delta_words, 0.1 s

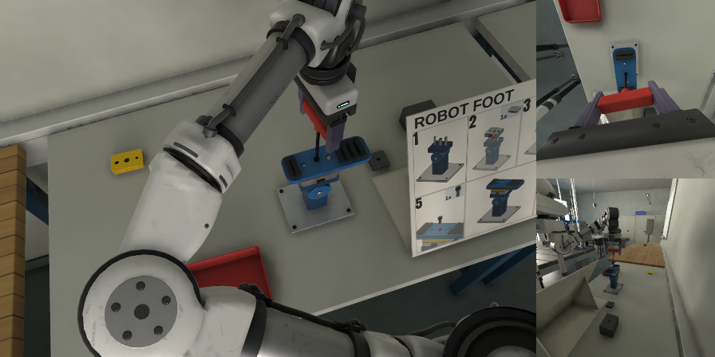R 42 511 393, 0 100 0, -42 0 91, 75. Base. Camera 785, -7 86 50, 100 8 0

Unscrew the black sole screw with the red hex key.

R up 6 ccw 11 close 10 B500500500
